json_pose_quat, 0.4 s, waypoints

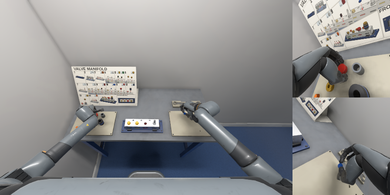R 511 -271 90, -1 0 -100, 94 34 -1, 4, tips 16 31 108, 25 57 109, 6 45 64, -14 43 57. L 534 386 29, 1 0 -100, -86 -50 -1, 38, tips 16 -19 123, 26 -74 125, 6 -74 125, -13 -41 66. Base. Head 0 52. Camera 126 0 753, 62 0 -78, 0 -100 0
{"right": {"position": [0.511, -0.271, 0.090], "rotation": [0.002, -0.575, -0.818, 0.002], "gripper": 0.004, "thumb": [0.016, 0.031, 0.108], "index": [0.025, 0.057, 0.109], "middle": [0.006, 0.045, 0.064], "ring": [-0.014, 0.043, 0.057]}, "left": {"position": [0.534, 0.386, 0.029], "rotation": [0.003, -0.867, 0.498, -0.002], "gripper": 0.038, "thumb": [0.016, -0.019, 0.123], "index": [0.026, -0.074, 0.125], "middle": [0.006, -0.074, 0.125], "ring": [-0.013, -0.041, 0.066]}, "base": [0.000, 0.000, 0.000], "head": [0.000, 0.900]}

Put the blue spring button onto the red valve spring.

{"right": {"position": [0.492, -0.175, 0.120], "rotation": [0.006, -0.493, -0.870, 0.002], "gripper": 0.000, "thumb": [0.018, 0.036, 0.106], "index": [0.024, 0.053, 0.107], "ring": [-0.014, 0.043, 0.056]}, "left": {"position": [0.533, 0.386, 0.029], "gripper": 0.039, "index": [0.027, -0.075, 0.125], "middle": [0.006, -0.074, 0.124], "ring": [-0.013, -0.041, 0.067]}, "head": [0.002, 0.900]}
